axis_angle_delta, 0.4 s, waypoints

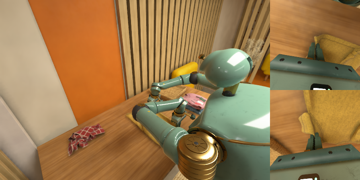R 620 -157 804, 21 -6 -98, -1 100 -6, 4. L 344 -117 792, 0 -9 -100, 0 100 -9, 5. Base. Camera 37 504 1477, 67 -55 -50, -66 -75 -6

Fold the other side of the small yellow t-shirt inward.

right position: 0.0 2.1 2.3; rotation: -0.74 -0.67 0.06 6.9; gripper: 0.1
left position: 0.1 1.4 1.3; rotation: -1.00 0.01 0.00 6.9; gripper: 0.7
base: 0.0 0.0 0.0
